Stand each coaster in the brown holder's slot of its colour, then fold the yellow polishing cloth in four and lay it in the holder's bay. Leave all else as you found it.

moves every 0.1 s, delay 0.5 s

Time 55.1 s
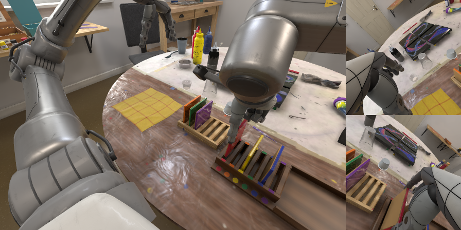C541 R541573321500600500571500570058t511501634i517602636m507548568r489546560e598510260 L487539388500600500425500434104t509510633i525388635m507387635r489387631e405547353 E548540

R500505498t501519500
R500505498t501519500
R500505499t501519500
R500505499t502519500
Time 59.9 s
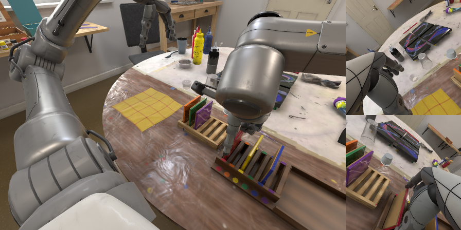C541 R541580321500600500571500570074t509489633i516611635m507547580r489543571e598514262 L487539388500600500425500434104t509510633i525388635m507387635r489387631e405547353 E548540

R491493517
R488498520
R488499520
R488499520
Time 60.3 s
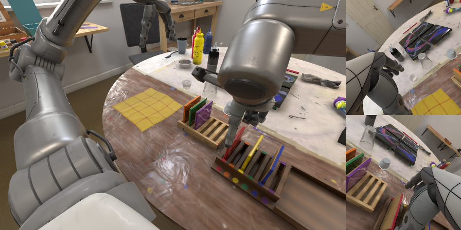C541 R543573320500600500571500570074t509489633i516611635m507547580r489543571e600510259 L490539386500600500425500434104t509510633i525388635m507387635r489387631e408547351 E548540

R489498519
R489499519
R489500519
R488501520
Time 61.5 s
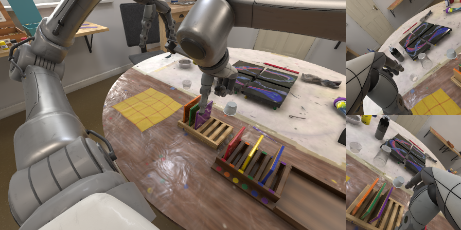C541 R527570347500600499571501570074t509489633i516611635m507547580r489543571e576511273 L487539388500600500425500434104t509510633i525388635m507387635r489387631e406547353 E548540

R500511499
R500508499
R500505499
hold
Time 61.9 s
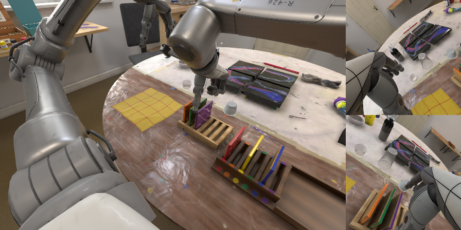C541 R524575353500600499572500570074t509489633i516611635m507547580r489543571e571515277 L487539388500600500425500434104t509510633i525388635m507387635r489387631e406547353 E548540

hold
R500499498
hold
hold
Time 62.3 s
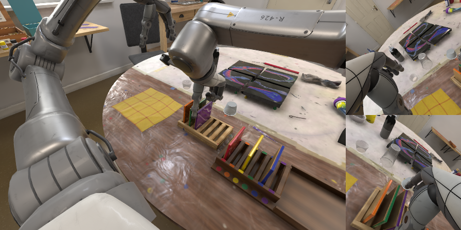C541 R524580353500600500571500570074t509489633i516611635m507547580r489543571e571518278 L487539388500600500425500434104t509510633i525388635m507387635r489387631e406547353 E548540

R501501498
R501503498
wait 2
Rt500503501i500499500
hold
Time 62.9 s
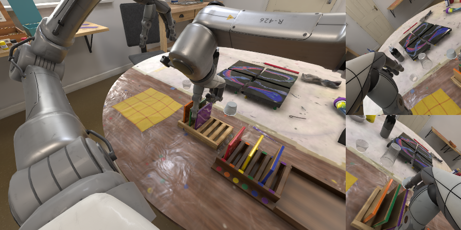C541 R524580353500600500571500570074t509489633i516611635m507547580r489543571e572518278 L487539388500600500425500434104t509510633i525388635m507387635r489387631e406547353 E548540

Rt501505501i500499500
Rt501507500i500503499
Rt501509500
Rt501504500
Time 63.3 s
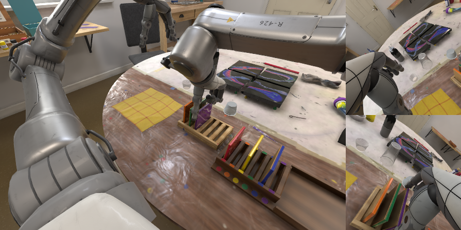C541 R525581353500600500571500570073t509489633i516610635m507547580r489543571e572518278 L487539388500600500425500434104t509510633i525388635m507387635r489387631e406547353 E548540

Rt499504501i500495501m500500499r500500499
Rt499510502i500487503m500500496r500500497
Rt500516502i501484503
Rt500518502i500487502m500500496r500500497
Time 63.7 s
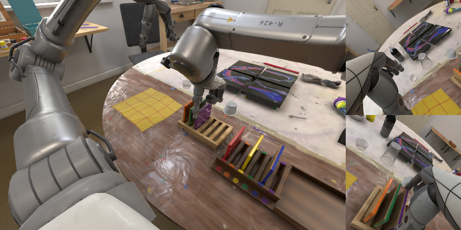C541 R525581353500600500571500570065t510496634i516607636m507547580r489543571e572518278 L487539388500600500425500434104t509510633i525388635m507387635r489387631e406547353 E548540

Rt500518502i500488502m500500497r500500497
Rt500517501m500500497r500500497
Rt499517501m500500497r500500497
Rt499516501i500487502m500500497r500501497
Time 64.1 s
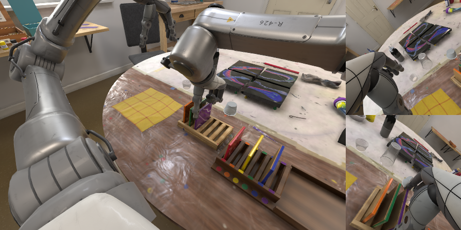C541 R525581353500600500571500570062t510497634i516603637m507547578r489543569e572518278 L487539388500600500425500434104t509510633i525388635m507387635r489387631e406547353 E548540

Rt499517501m500500497r500501497
Rt499517501m500500497
Rt499517501m500501497r500501498
Rt499517501
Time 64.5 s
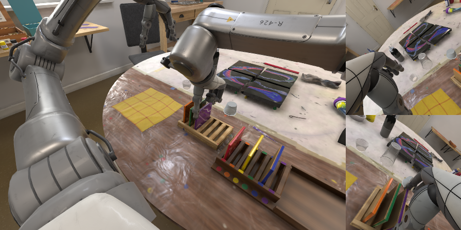C541 R525581353500600500571500570060t510499634i517603637m507547574r489543565e572518278 L487539388500600500425500434104t509510633i525388635m507387635r489387631e406547353 E548540

R500498499t499517501m500501499r500501499
R500496498t499517501m500501499r499502499
R500493499t499517501
R500490499t499516501
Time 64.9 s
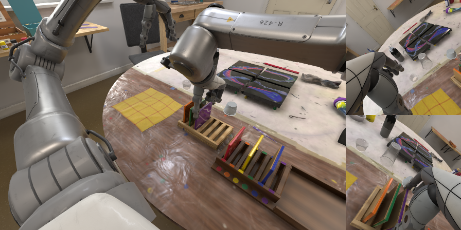C541 R525581353500600500571500570060t510499634i516602637m507547570r489544562e572518278 L487539388500600500425500434104t509510633i525388635m507387635r489387631e406547353 E548540

R500488499t499516501
R500487499t499516501
R501484498t499516501
R501482497t499516501
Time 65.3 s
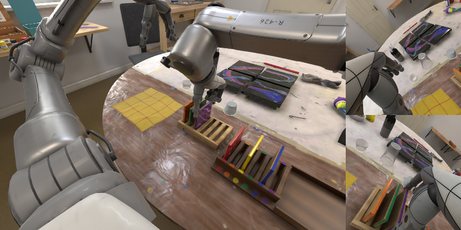C541 R525581353500600500571500570061t510499634i516603637m507549568r489546560e572518278 L487539388500600500425500434104t509510633i525388635m507387635r489387631e406547353 E548540

R502481494t499516501
R503481492t499516501e504495497
R506481487t499516501
R508483483t499516501
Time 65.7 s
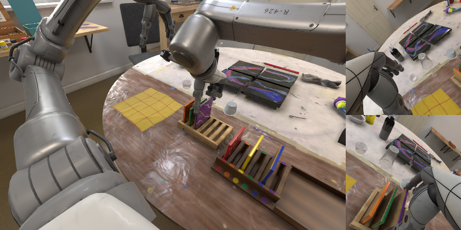C541 R524576353500600500571500570061t510499634i517603637m507549567r488547560e572516277 L487539388500600500425500434104t509510633i525388635m507387635r489387631e406547353 E548540

R509485480t499516501
R510484480t499517501
R511484480t499517501
R510485479t499516501
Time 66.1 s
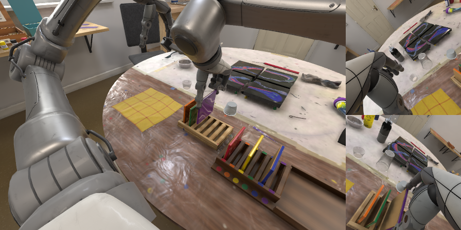C541 R526568351500600500571500570061t510499634i517603637m507549567r488547560e573512275 L487539388500600500425500434104t509510633i525388635m507387635r489387631e406547353 E548540

R511486479t499516501
R511486479t499516501
R512487479t499517501
R513488479t499517501
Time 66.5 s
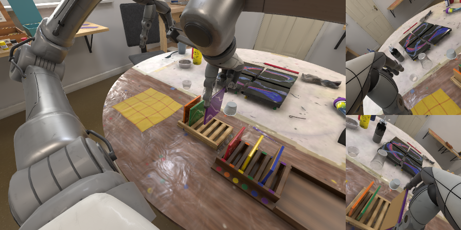C541 R530562343500600501571500570061t510499634i517603637m507549567r488547560e579508271 L487539388500600500425500434104t509510633i525388635m507387635r489387631e406547353 E548540

R515492479t498516501
R516495479t498516501
R517497480t498516501
R517498480t498517501
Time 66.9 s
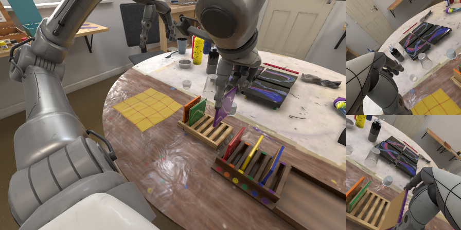C541 R534557335500600501571500570061t510499634i516602637m507549567r488547560e586504265 L487539388500600500425500434104t509510633i525388635m507387635r489387631e406547353 E548540

R517500480t498517501
R516500479t498517501
R517500479t498516501
R518499478t498516501
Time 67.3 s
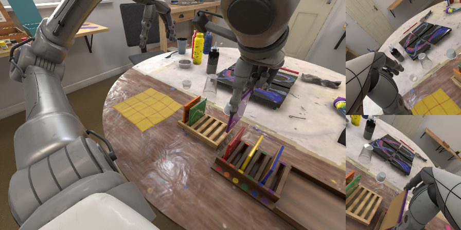C541 R541554327500600501571500570061t510499634i516602637m507549567r488547560e593502259 L487539388500600500425500434104t509510633i525388635m507387635r489387631e405547353 E548540

R517499478t498517501
R517498478t498517501i501488502
R517498478t498517501
R518499477t498516501
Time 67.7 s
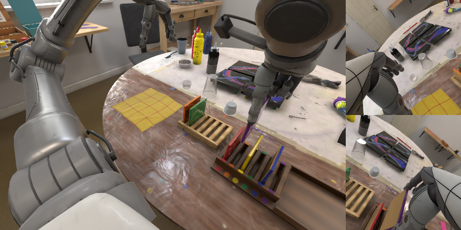C541 R550555317500600501571500570061t510499634i516602637m507549567r488547560e604502251 L490540386500600500425500434104t509510633i525388635m507387635r489387631e408548351 E548540

R518500477t498516501
R516502478t498516501
R513508484t498516501
R509516490t498516501
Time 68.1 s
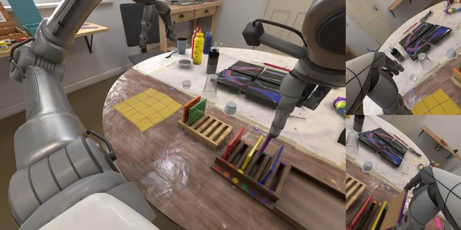C541 R558555308500600501571500570061t510499634i517603637m507549567r488547560e612503243 L490540386500600500425500434104t509510633i525388635m507387635r489387631e408548351 E548540

R504520495t498516501
R500519498t498516501i499488502
R499517499t498517501
R500516499t499517501
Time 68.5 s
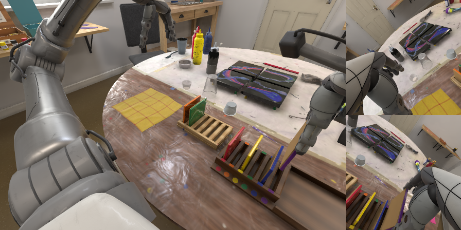C541 R565556299500600501571500570061t510499634i518603637m507549567r488547560e619504234 L490540386500600500425500434104t509510633i525388635m507387635r489387631e408548351 E548540

R500515499t499517501
R500513499t498517501
R500510499t498517501
R500508498t498517501
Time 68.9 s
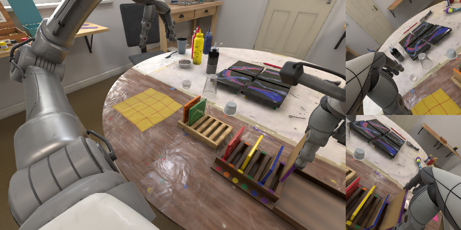C541 R566564298500600500571500570061t510499634i517603637m507549567r488547560e621508233 L490540386500600500425500434104t509510633i525388635m507387635r489387631e408548351 E548540

R499506498t498517501
R499504499t498517501
R499502499t498517501
Rt498517501
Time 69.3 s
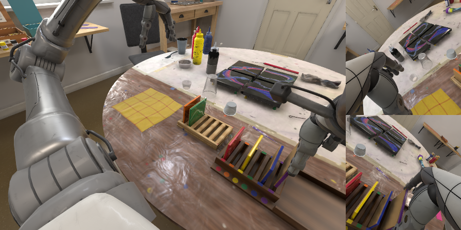C541 R567571298500600500571500570061t510499634i517603637m507549567r488547560e622511235 L490540386500600500425500434104t509510633i525388635m507387635r489387631e408548351 E548540

Rt498517501
Rt498517501
Rt498517501
R501498500t498517501
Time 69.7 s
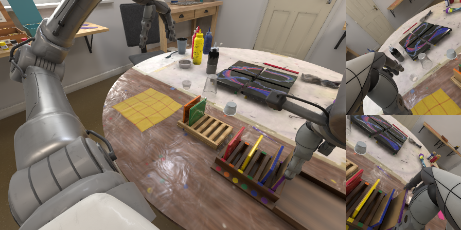C541 R566573298500600500571500570061t510499634i517603637m507549567r488547560e622513236 L490540386500600500425500434104t509510633i525388635m507387635r489387631e408548351 E548540

R502499501t498517501
R502500501t498517501
R501501500t498517501
R500502499t498517501
R499504499t498517501
R500505499t498517501
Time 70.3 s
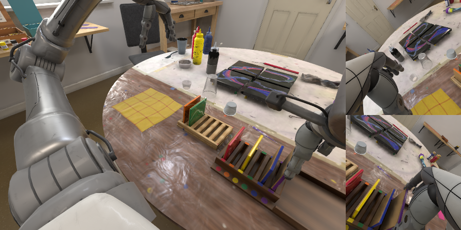C541 R567573298500600500571500570061t510499634i517603637m507549567r488547560e623513236 L490540386500600500425500434104t509510633i525388635m507387635r489387631e408548351 E548540

R501505498t498517501
R501504498t498517501
R501504499t498517501
R500505500t498517501
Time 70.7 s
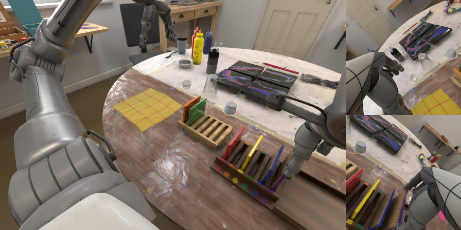C541 R567574299500600500571500570061t510499634i517603637m507549567r488547560e623513236 L490540386500600500425500434104t509510633i525388635m507387635r489387631e408548351 E548540

R500505500t498517501
R499505499t498517501
R499504498t498517501
R499504498t498517501
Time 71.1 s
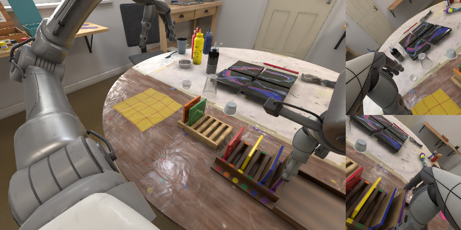C541 R567577299500600500571500570061t510499634i517603637m507549567r488547560e623515236 L490540386500600500425500434104t509510633i525388635m507387635r489387631e408548351 E548540

R500504499t498517501
R500504499t498517501
R501503499t498517501
R500502498t498517501
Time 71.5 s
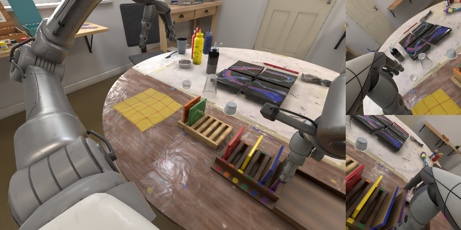C541 R567580299500600500571500570061t510499634i517603637m507549567r488547560e623516237 L490540386500600500425500434104t509510633i525388635m507387635r489387631e408548351 E548540

R500501498t498517501
R500502498t498517501
R500499499t498517501
Rt498517501
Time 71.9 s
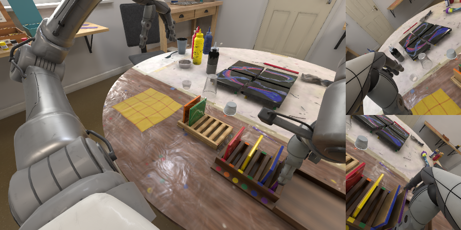C541 R567582299500600500571500570061t510499634i517603637m507549567r488547560e623517238 L490540386500600500425500434104t509510633i525388635m507387635r489387631e408548351 E548540

Rt498517501
Rt498517501
Rt498517501i501488502
Rt498517501
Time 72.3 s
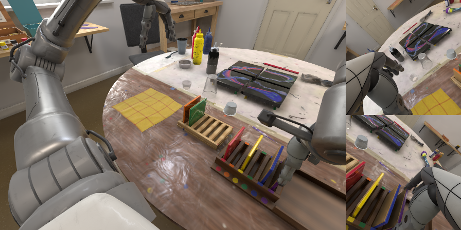C541 R567582299500600500571500570061t510499634i517603637m507549567r488547560e623518238 L490540386500600500425500434104t509510633i525388635m507387635r489387631e408548351 E548540

R500500498t498512501i500492502
Rt499503500i499498500
Rt500499500i499501500
hold
Rt500499500i500501500
Rt500499500
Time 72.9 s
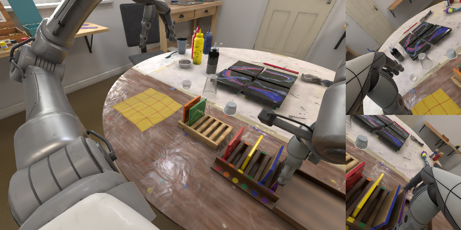C541 R567582299500600500571500570061t510499634i517603637m507549567r488547560e623518238 L490540386500600500425500434104t509510633i525388635m507387635r489387631e408548351 E548540

Rt499497500
hold
Rt500499500
hold
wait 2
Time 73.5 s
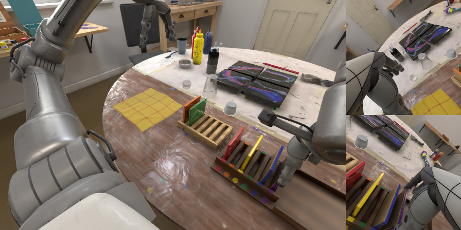C541 R567582299500600500571500570065t510496634i517605636m507549567r488547560e623518238 L490540386500600500425500434104t509510633i525388635m507387635r489387631e408548351 E548540

Ri500499500
hold
hold
hold
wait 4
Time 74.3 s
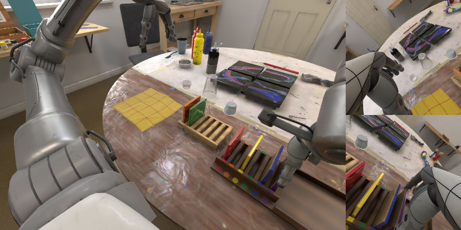C541 R567582299500600500571500570066t509495634i517604636m507549567r488547560e623518238 L490540386500600500425500434104t509510633i525388635m507387635r489387631e408548351 E548540

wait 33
R499497499
R499495499
R500493499t500497500i500503500m500499504r500499503
R500491499t500497499i500504499m500499505r500498505
R500488499t500497499i500504499m500500506r501498506
R500486500t500498500i500504499m500500506r501498506
R500485501t500498500i500505499m500500506r500499505
R498485503i500503499m500499505r500499504
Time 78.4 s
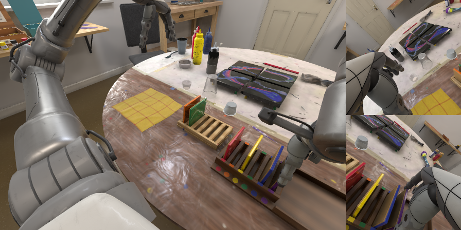C541 R567581299500600500571500570066t509495634i517604636m507549567r488547560e623517238 L490540386500600500425500434104t509510633i525388635m507387635r489387631e408548351 E548540

R494486506i500502499
R490488510
R487493514i500503499m500500501
R485498517
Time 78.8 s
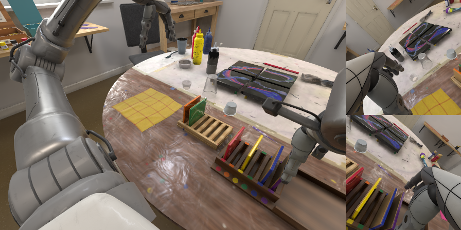C541 R567576299500600500571500570072t509491633i517609635m507548576r489544568e623515237 L490540386500600500425500434104t509510633i525388635m507387635r489387631e408548351 E548540

R485500518
R485500518
R485499518
R484499518
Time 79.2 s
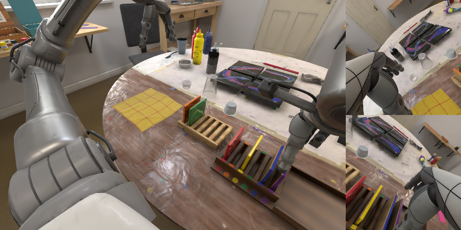C541 R564571303500600500571500570071t509490633i517608636m507547579r489543571e620512239 L490540386500600500425500434104t509510633i525388635m507387635r489387631e408548351 E548540

R484499518
R484499519
R484499518
R484500518
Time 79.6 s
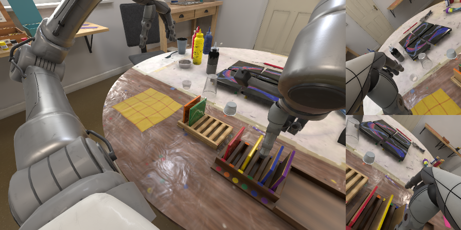C541 R558571311500600499571500570073t509490633i517610635m507547580r489543571e614511247 L490540386500600500425500434104t509510633i525388635m507387635r489387631e408548351 E548540

R484500518
R484499518
R483498518
R484498518
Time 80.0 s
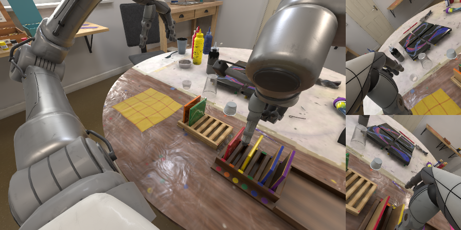C541 R551571320500600499571500570073t509490633i517610635m507547580r489543571e607511254 L490540386500600500425500434104t509510633i525388635m507387635r489387631e408548351 E548540

R484500518
R485500518
R485500518
R486499517
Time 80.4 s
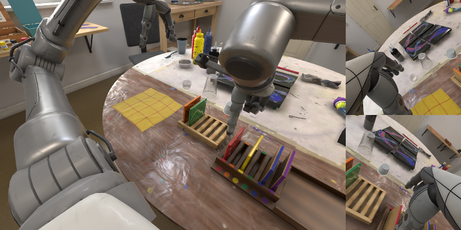C541 R542570329500600499571500570073t509490633i517610635m507547580r489543571e596511262 L487539388500600500425500434104t509510633i525388635m507387635r489387631e405547353 E548540

R485498517
R484497517
R483499517
R484500517
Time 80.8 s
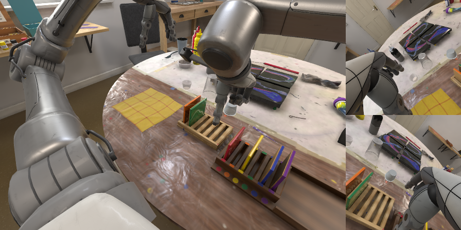C541 R535570338500600499572500570073t509490633i517610635m507547580r489543571e588512268 L487539388500600500425500434104t509510633i525388635m507387635r489387631e405547353 E548540

R484500517
R485501517
R487504516
R490507513
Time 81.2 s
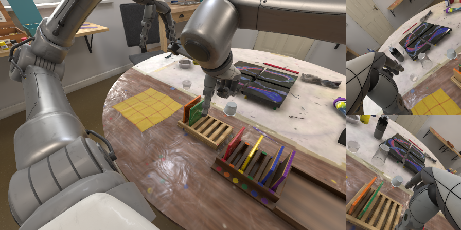C541 R529570346500600499571500570073t509490633i517610635m507547580r489543571e580512272 L487539388500600500425500434104t509510633i525388635m507387635r489387631e406547353 E548540

R494511508e486502504
R497513503e491501503
R498513500e495502502
R500512499e497503502
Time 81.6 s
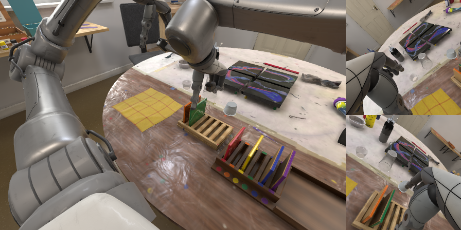C541 R522571353500600499572501570073t509490633i517610635m507547580r489543571e570514277 L487539388500600500425500434104t509510633i525388635m507387635r489387631e406547353 E548540

R501510499e497504502
R500508500
R500506500
R500504499
